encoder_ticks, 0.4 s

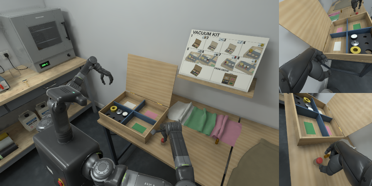R joints 98 75 -85 113 96 -57 -8, 478 -279 80, 0 0 -100, 71 70 0, 27, tips 15 18 124, 15 76 125, 6 43 74, -10 40 66, -21 39 59. L joints 103 34 -56 24 95 -99 -57, 636 366 177, -15 -9 -98, -57 82 1, 31, tips 15 -23 124, 21 -70 125, 4 -70 125, -12 -70 121, -27 -72 109. Torso joints 185. Base. Camera -85 -551 903, 63 49 -60, 58 -81 -6
3167,2896,1076,3330,3139,1403,1961,27,15,18,124,15,76,125,6,43,74,-10,40,66,-21,39,59,3226,2433,1411,2321,3131,922,1405,31,15,-23,124,21,-70,125,4,-70,125,-12,-70,121,-27,-72,109,185,0,0,2048

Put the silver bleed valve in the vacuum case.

3144,2895,1067,3331,3123,1429,1960,27,15,17,124,15,76,125,6,43,75,-10,40,66,-21,39,59,3226,2433,1411,2321,3131,922,1405,32,15,-23,124,21,-70,126,4,-70,125,-12,-71,122,-27,-72,109,185,0,0,2048
